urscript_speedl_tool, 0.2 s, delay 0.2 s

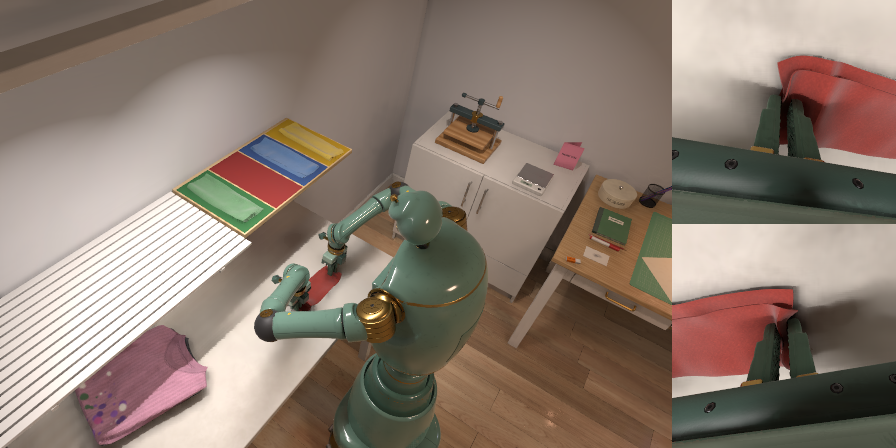R 99 1506 1241, -6 99 -8, 58 10 81, 10. L -31 1505 1062, 3 99 10, 58 -10 81, 9. Base. Camera 2302, 5 70 71, 100 -8 0

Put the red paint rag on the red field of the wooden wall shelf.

speedl(in_tool([-0.001, -0.008, -0.025, 0.00, 0.00, 0.00]), a=5) # right
rq_move(243) # right
speedl(in_tool([0.001, 0.002, -0.024, 0.00, 0.00, 0.00]), a=5) # left
rq_move(246) # left
set_base([0.000, 0.000, 0.00])
